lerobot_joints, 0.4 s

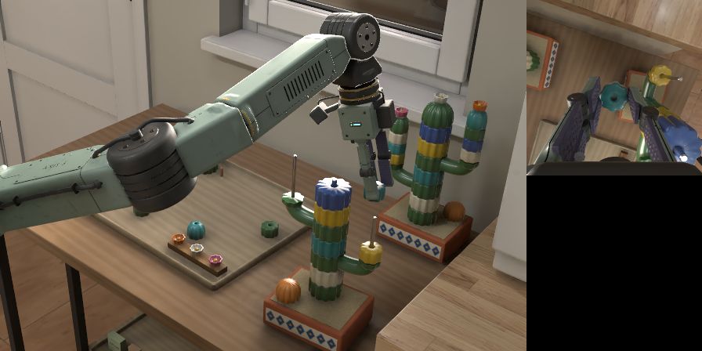R joints 73 111 -82 63 -88 100 -117, 712 -441 248, 8 -25 -97, -95 -30 0, 34. Torso joints 583. Base. Camera -208 -955 860, 67 54 -50, 64 -77 3
{"j1.pos": 73.3, "j2.pos": 111.1, "j3.pos": -82.0, "j4.pos": 63.3, "j5.pos": -88.0, "j6.pos": 99.7, "j7.pos": -117.0, "grip.pos": 28, "t1.pos": 583.3, "forward.pos": 0.0, "left.pos": 0.0, "turn_left.pos": 0.0}

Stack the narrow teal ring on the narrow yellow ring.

{"j1.pos": 78.8, "j2.pos": 114.0, "j3.pos": -79.9, "j4.pos": 60.4, "j5.pos": -86.4, "j6.pos": 102.4, "j7.pos": -122.5, "grip.pos": 23, "t1.pos": 583.2, "forward.pos": 0.0, "left.pos": 0.0, "turn_left.pos": 0.0}
